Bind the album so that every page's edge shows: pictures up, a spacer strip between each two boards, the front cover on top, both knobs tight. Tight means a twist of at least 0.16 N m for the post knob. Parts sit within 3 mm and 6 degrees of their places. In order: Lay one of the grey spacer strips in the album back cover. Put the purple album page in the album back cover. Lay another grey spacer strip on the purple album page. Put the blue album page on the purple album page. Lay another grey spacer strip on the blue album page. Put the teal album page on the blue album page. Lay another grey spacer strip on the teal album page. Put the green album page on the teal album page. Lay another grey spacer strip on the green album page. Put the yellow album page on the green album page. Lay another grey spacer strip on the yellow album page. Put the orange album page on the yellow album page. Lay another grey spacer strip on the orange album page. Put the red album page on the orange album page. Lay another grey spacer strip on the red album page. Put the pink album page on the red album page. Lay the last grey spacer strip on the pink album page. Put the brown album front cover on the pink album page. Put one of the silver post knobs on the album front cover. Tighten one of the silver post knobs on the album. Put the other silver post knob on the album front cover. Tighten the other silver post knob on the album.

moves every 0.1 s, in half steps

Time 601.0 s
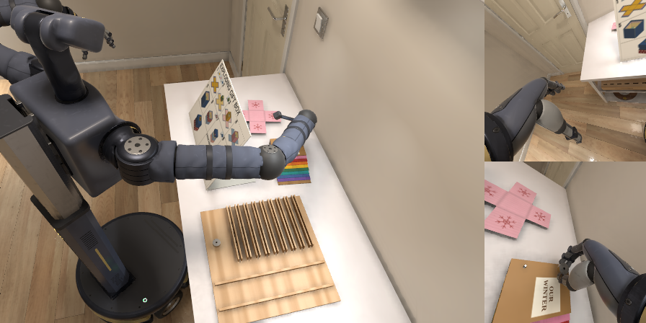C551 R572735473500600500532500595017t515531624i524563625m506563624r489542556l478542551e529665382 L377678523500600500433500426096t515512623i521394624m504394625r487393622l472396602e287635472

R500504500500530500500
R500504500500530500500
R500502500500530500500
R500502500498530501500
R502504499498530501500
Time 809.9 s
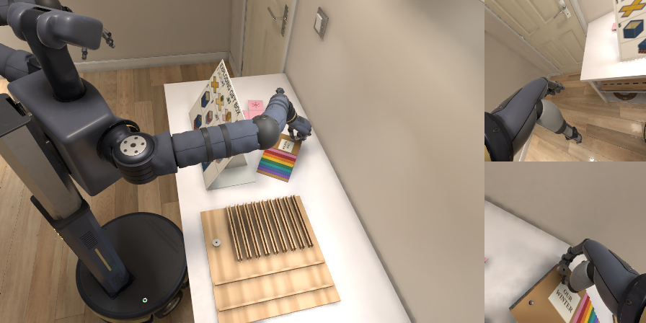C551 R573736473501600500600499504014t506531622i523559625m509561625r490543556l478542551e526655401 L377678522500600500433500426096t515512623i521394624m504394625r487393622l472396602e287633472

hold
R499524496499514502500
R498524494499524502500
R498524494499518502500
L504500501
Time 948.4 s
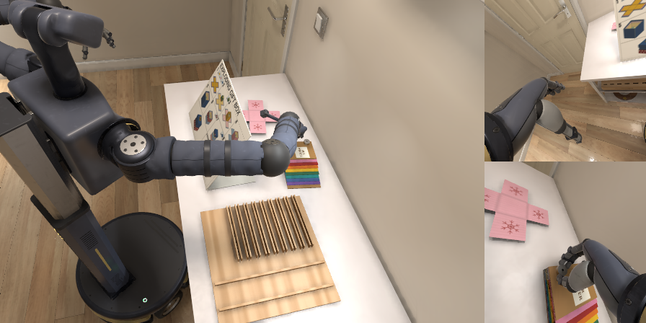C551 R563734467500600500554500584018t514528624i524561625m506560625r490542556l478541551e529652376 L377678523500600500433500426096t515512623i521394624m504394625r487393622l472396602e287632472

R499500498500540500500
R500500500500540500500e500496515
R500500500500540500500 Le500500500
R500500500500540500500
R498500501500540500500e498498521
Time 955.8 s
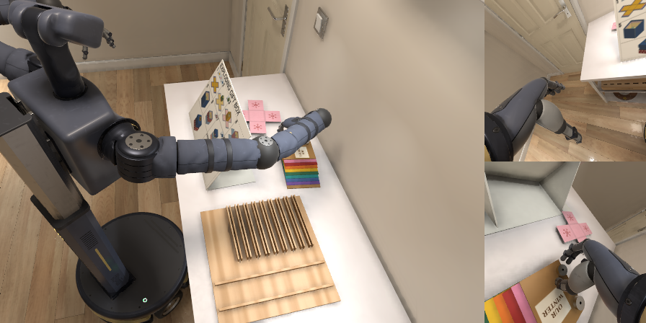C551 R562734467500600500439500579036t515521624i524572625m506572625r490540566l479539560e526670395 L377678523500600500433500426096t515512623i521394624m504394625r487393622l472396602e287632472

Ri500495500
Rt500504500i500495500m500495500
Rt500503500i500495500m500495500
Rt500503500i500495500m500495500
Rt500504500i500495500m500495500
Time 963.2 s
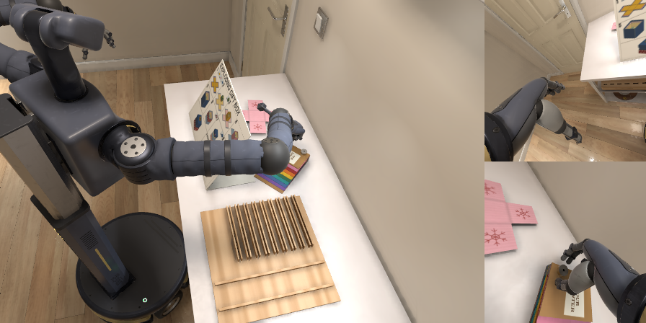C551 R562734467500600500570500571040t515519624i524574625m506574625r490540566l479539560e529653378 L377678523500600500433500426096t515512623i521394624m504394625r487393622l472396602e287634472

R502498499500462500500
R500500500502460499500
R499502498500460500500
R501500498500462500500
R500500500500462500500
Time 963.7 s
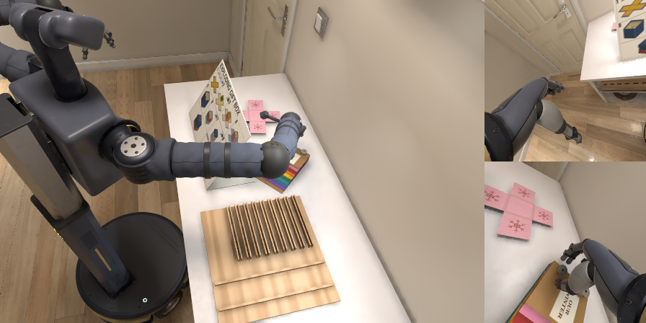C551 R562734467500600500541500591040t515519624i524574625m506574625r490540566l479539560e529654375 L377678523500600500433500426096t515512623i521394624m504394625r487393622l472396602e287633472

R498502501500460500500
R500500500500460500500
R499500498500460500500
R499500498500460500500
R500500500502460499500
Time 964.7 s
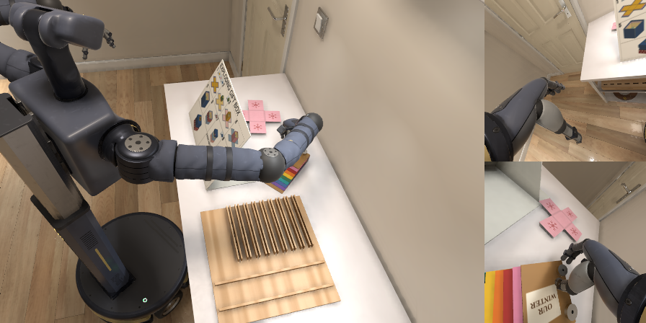C551 R562734467500600501470499595040t515519624i524574625m506574625r490540566l479539560e529667381 L377678523500600500433500426096t515512623i521394624m504394625r487393622l472396602e287633472

R499500498500462500500
R499500498499462498500
R500500500499462498500
R500500500498464501500
R498500501498476501500
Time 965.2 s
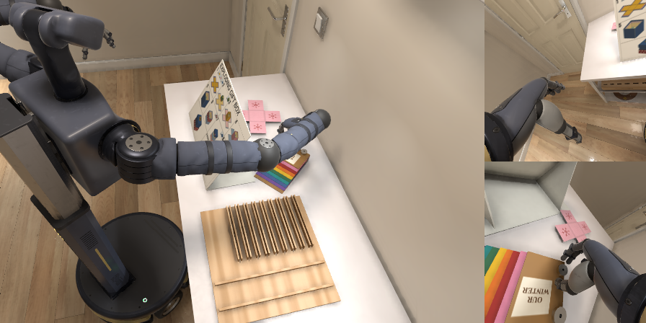C551 R561734467500600500440500580040t515519624i524574625m506574625r490540566l479539560e527670393 L377678523500600500433500426096t515512623i521394624m504394625r487393622l472396602e287633472

hold
R501500498500500500500
hold
R500500500
hold
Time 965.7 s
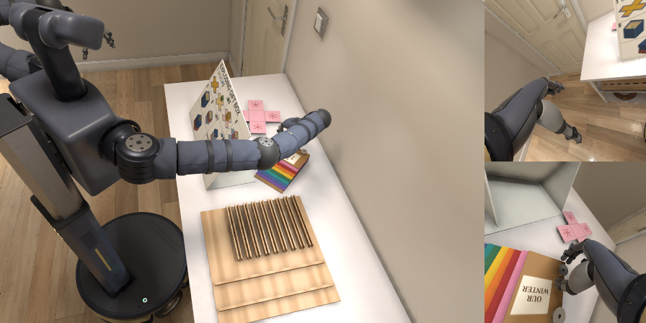C551 R561734467500600500439500579040t515519624i524574625m506574625r490540566l479539560e526670394 L377678523500600500433500426096t515512623i521394624m504394625r487393622l472396602e287633472

hold
hold
Rt500504500i500497500m501496500
Rt500505500i500496500m501495500
Ri500496500m500495500
Rt500504500i500496500m500495500
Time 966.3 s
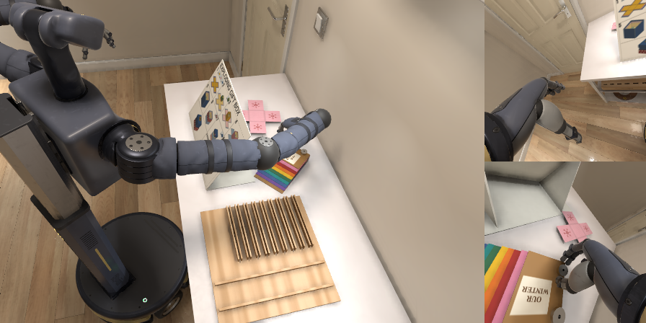C551 R561734467500600500439500579032t515524624i524570625m507570625r490540566l479539560e526670394 L377678523500600500433500426096t515512623i521394624m504394625r487393622l472396602e287633472

Rt500504500i500496500m500495500
Rt500504500i500496500m500495500
Rt500504500i500496500m500495500
Rt500499500i500496500m500495500
Ri500496500m500499500
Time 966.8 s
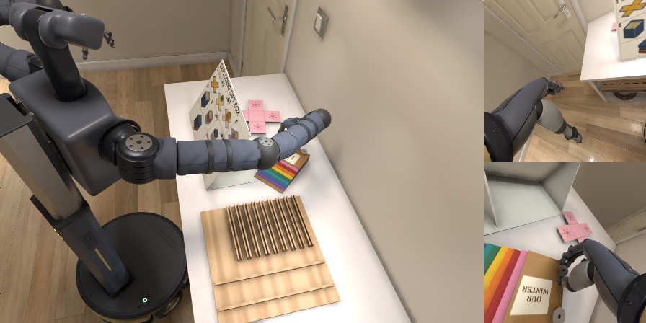C551 R561734467500600500439500579022t515527625i524564625m506563626r490540566l479539560e526670394 L377678523500600500433500426096t515512623i521394624m504394625r487393622l472396602e287633472

Ri500496500
R502500499500502500500i500496500
R502500499500516500500i500498500
R499500498500530500500t500506499m500497499l500500499e512486455
R499500498500538500500t501509498i499498499m500495498r500500497l500500497
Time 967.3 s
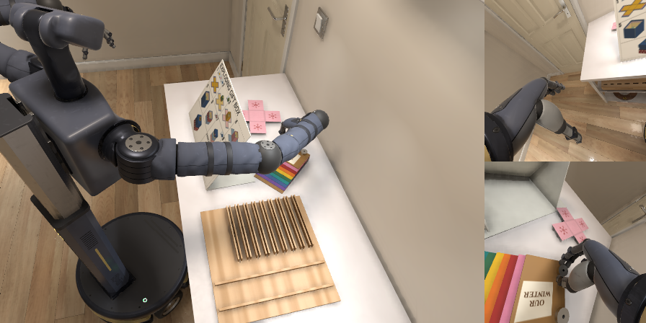C551 R561734467500600500451500587021t514527624i524561626m506563626r490540566l479539559e528669390 L377678523500600500433500426096t515512623i521394624m504394625r487393622l472396602e287633472

R500500500500540500500t501507499
R501500502500538500500t502507498i499497498r500500497l501500497
R498498501502538499500t503508498i499496498m499495498r500500497l501501497
R498498501502538499500t503509498i500496499
R501498502500538500500r500500497l500500498
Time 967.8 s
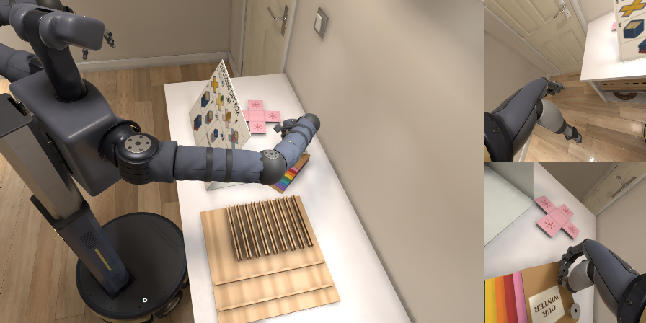C551 R561734467500600500485500599018t515528624i523560624m506562625r490540561l479540555e529666379 L377678523500600500433500426096t515512623i521394624m504394625r487393622l472396602e287634472

R501498502500540500500t501508499i500498500r500500497l500500498
R501498502500540500500e501472481
R500500500500538500500
R502500499500538500500t502509498m500493498r500501498l500501498
R502500499500540500500t503510497m500492497
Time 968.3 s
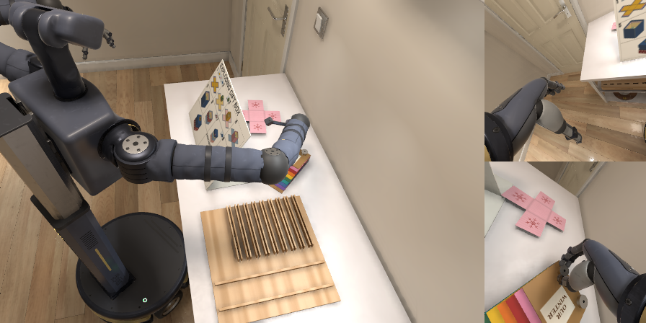C551 R562734467500600500521500598018t513528624i523559625m506564626r490540558l479540552e529659375 L377678523500600500433500426096t515512623i521394624m504394625r487393622l472396602e287633472

R502500499500540500500t504511497i499498499m500490496e499462504
R500500500500540500500t504511497r499501499l500501499
R498500501500540500500i499497499e499484504
R499500502500540500500r500502499
R500500500500540500500i500499500
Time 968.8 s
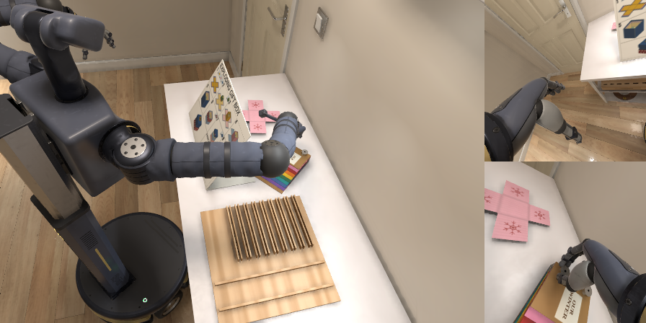C551 R562734468500600500554500584015t516530624i523557624m507563626r490542556l478541551e529653376 L377678523500600500433500426096t515512623i521394624m504394625r487393622l472396602e287634472

R502500499500540500500
R502500499500540500500
R500500500500540500500
R498500501500540500500
R500500500500538500500t498508498i500497499m499490496
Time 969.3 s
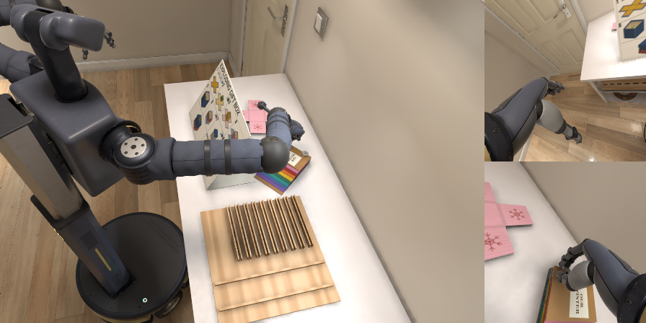C551 R562734467500600500580499560011t517533623i523557624m507561625r490543556l478541551e529653379 L377678523500600500433500426096t515512623i521394624m504394625r487393622l472396602e287634472

R500500500500538500500t497503500i500499500m499493498r499501500
R500500500500540500500t498500501i500502501m499495499r499500500l500500501
R500500500498540501500t498500500r500500501
R500500500498538501500t500502500i500500501m500498500r500499502l500500502e497496532
R500500500500538500500i500498500
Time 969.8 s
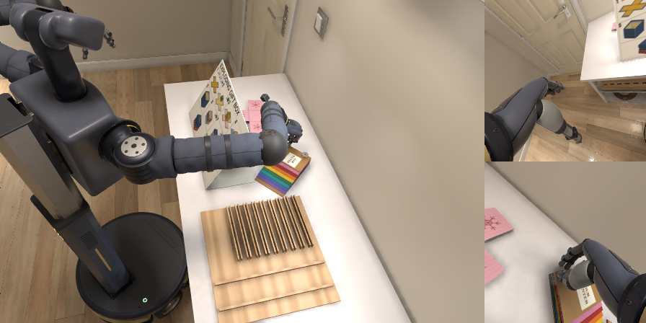C551 R562734468500600500596500528008t515534623i523557625m506558625r490542557l478541552e529654385 L377678523500600500433500426096t515512623i521394624m504394625r487393622l472396602e287633472

R500500500500538500500t501504499m500497499
R498502499500538500500t500504499i500498499m500496499l501500500
R498500499500538500500t500504498i500498499m500496498r500501499l501500499
R500500500500538500500t500504498i500498499m500496498r500501498
R500498500498538501500t500504498i500498499l500500499e492500536
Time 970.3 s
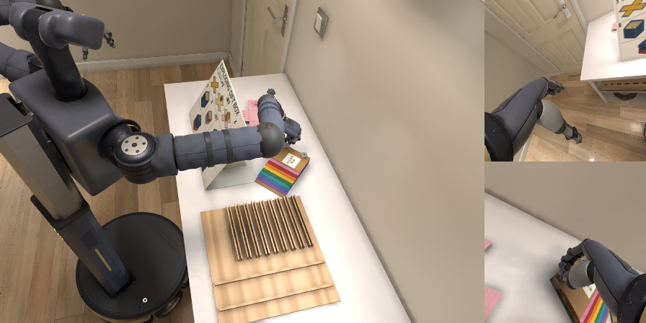C551 R562734467500600500600500492000t516540621i523554624m506555624r490543557l479541552e528655393 L377678523500600500433500426096t515512623i521394624m504394625r487393622l472396602e287633472

R500498500498536501500t500503499
R500498500500524500500t500503500i500498500m500497499
hold
Rt500502500i499498500m500496499
Rt500503499i499497499
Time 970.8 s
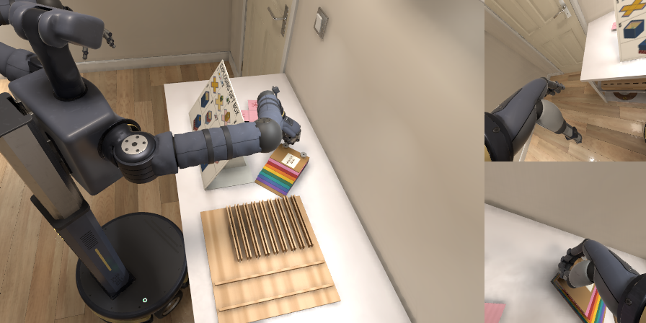C551 R562734467500600500598500478000t516542621i523553624m506553623r490543556l478541551e526656398 L377678523500600500433500426096t515512623i521394624m504394625r487393622l472396602e287632472

Rm500496499
Ri500497499
Rt501503499
Rt501504499m499497499
Ri499497499
hold
Rt500503499
Rt500495501i501505501m500505501r500499502l500500501
Rt500483502i501513501m501515501r500498506l501498506
Rt500478502i501516501m501520501r500498508l501498507
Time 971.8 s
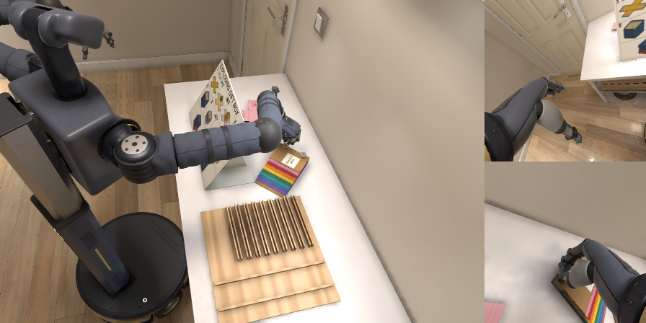C551 R562734467500600500598500479005t516537623i524557625m506557624r490542559l478541553e526656398 L377678523500600500433500426096t515512623i521394624m504394625r487393622l472396602e287632472

Rt499482502i500517501m500517501
Rr500500504l500500503
Rr500500502
Rt500499500
hold
hold
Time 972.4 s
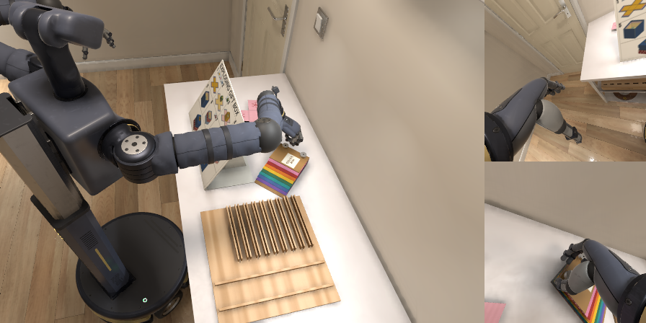C551 R562734467500600500598500478040t515520624i524574626m506574625r490540566l479539559e526656398 L377678523500600500433500426096t515512623i521394624m504394625r487393622l472396602e287632472

R500500500500496500500
R500500500500480500500
R500500500500468500500
R499500498500462500500
R500500500500460500500e505490469
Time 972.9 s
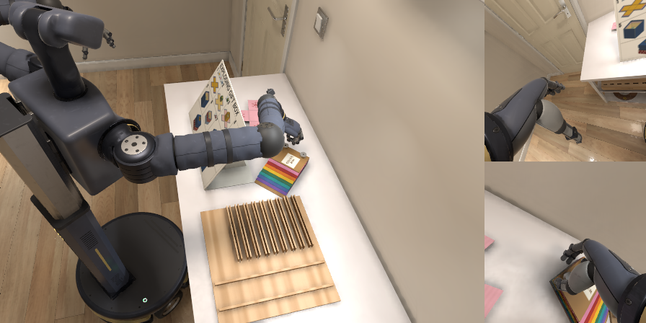C551 R562734467500600500600500502040t515520624i524574626m506574625r490540566l479539559e528655393 L377678523500600500433500426096t515512623i521394624m504394625r487393622l472396602e287632472

R500500500500462500500
R498498501500462500500
R500498500500462500500
R502500499502462499500
R500500500502462499500
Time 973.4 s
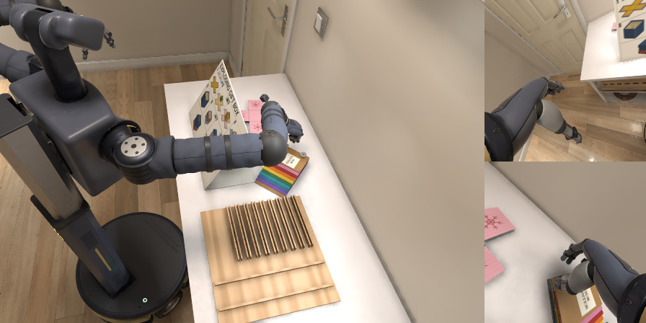C551 R562734468500600500593500537040t515520624i524574626m506574625r490540566l479540559e529654385 L377678523500600500433500426096t515512623i521394624m504394625r487393622l472396602e287634472

R500500500500462500500e502494472
R500500500500462500500 Le500496500
R499500498500462500500
R499502498501462502500
R501498498501460502500e499490484
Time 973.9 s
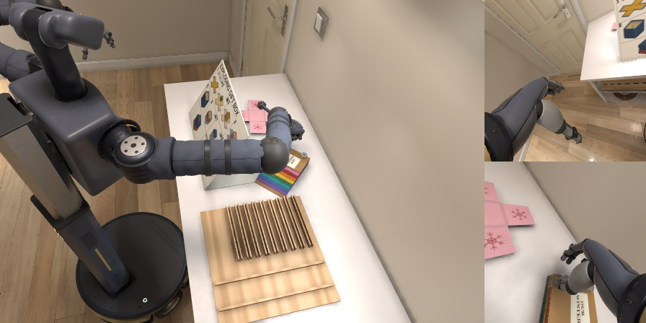C551 R562734468500600500574500567040t516520624i524574626m506574625r490540566l479540559e529654379 L377678523500600500433500426096t515512623i521394624m504394625r487393622l472396602e287633472

R501500498500460500500
R501498498500462500500
R500498500500462500500t498499500
R502500499502462499500
R502500499502462499500
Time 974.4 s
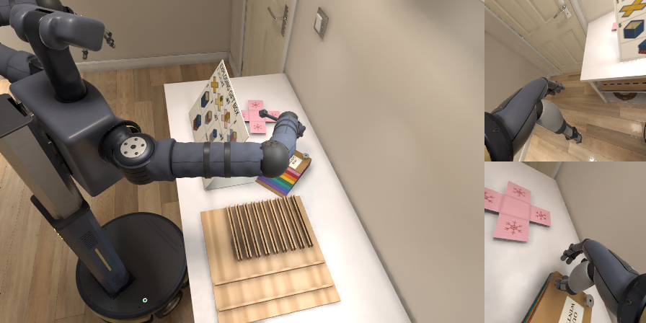C551 R562734468500600500546500589040t515519624i524574626m506574625r490540566l479539559e529654376 L377678523500600500433500426096t515512623i521394624m504394625r487393622l472396602e287634472

R501500498500462500500t498500500
R499500498500460500500
R500500500500460500500
R502500499500460500500
R500500500500460500500
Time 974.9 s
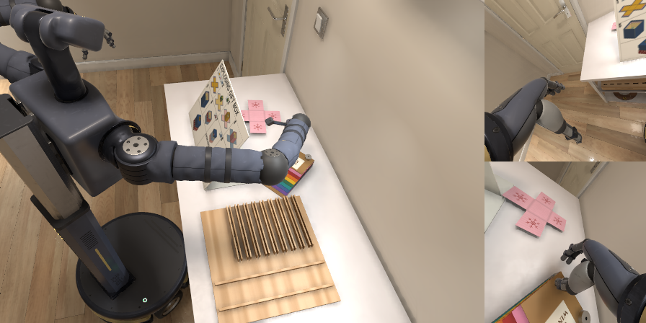C551 R562734467500600500512500599040t515519625i524574626m506574625r490540566l479539559e529661375 L377678523500600500433500426096t515512623i521394624m504394625r487393622l472396602e287634472

R500500500500460500500
R500500500500460500500t499501500e498518521
R500502500500460500500
R502502499500462500500
R501502498500462500500t500501499
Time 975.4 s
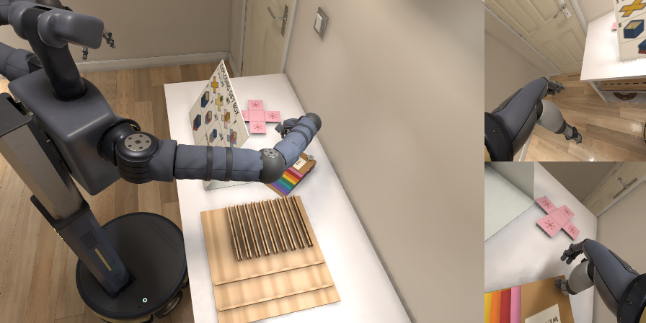C551 R562734467500600500476500597039t515520625i524574626m506574625r490540566l479540559e529666380 L377678523500600500433500426096t515512623i521394624m504394625r487393622l472396602e287632472

R502498499500460500500t500500499
R500500500499460498500
R500500500499462498500
R500500500500462500500
R500500500500466500500
